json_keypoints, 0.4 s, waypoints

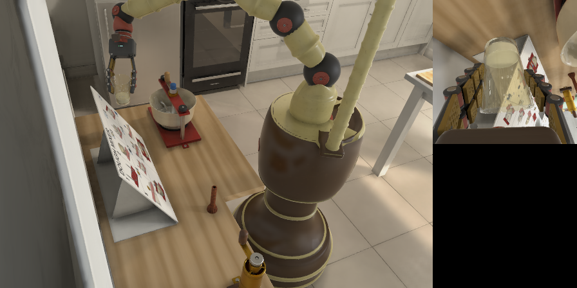R 748 59 166, -11 67 -73, -99 -9 7, 63. Base. Camera 344 1165 912, 3 -75 -66, -99 -10 7
{"arm": {"points": [761.7, -21.2, 253.6, 789.5, 63.1, 162.9, 707.3, 55.6, 168.5]}, "base": [0.0, 0.0, 0.000]}

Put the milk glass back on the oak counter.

{"arm": {"points": [772.3, -18.3, 174.6, 802.7, 66.1, 86.9, 730.0, 66.1, 92.0]}, "base": [0.0, 0.1, 0.000]}
